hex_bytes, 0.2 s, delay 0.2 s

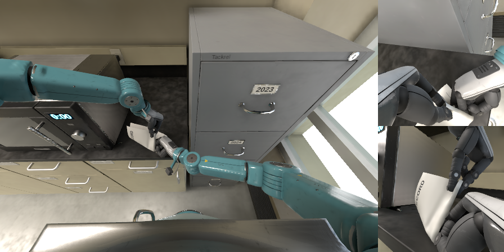R -169 540 299, -76 64 11, -27 -46 85, 0, tips 21 44 81, 18 45 123, 6 43 75. L -156 455 324, -21 91 -34, -48 -40 -78, 0, tips 14 -40 125, 17 -51 126, 7 -45 63. Camera 1449, 0 78 63, 100 0 0

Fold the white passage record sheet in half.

801800800800800800FFF8008008008007FF7F3800800800800801800800800800FF9800800800800800800800800800
